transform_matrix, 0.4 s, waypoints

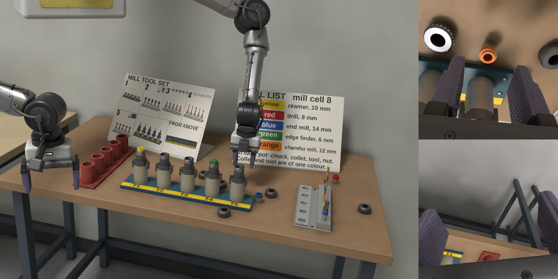R 481 -180 240, 1 0 -100, -25 -97 0, 94. L 323 478 104, 0 0 -100, 71 71 0, 47. Base. Camera 1420 -342 736, -79 49 -38, 50 86 6
right matrix: 0.967 -0.254 0.006 0.481 -0.254 -0.967 0.003 -0.180 0.005 -0.005 -1.000 0.240; gripper: 0.094
left matrix: -0.709 0.706 -0.005 0.323 0.706 0.709 -0.001 0.478 0.003 -0.004 -1.000 0.104; gripper: 0.047
base: 0.000 0.000 0.000

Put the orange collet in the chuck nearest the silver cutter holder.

right matrix: 0.967 -0.254 0.006 0.481 -0.254 -0.967 0.003 -0.180 0.005 -0.004 -1.000 0.240
left matrix: -0.708 0.706 -0.003 0.322 0.706 0.708 0.002 0.483 0.003 -0.001 -1.000 0.067
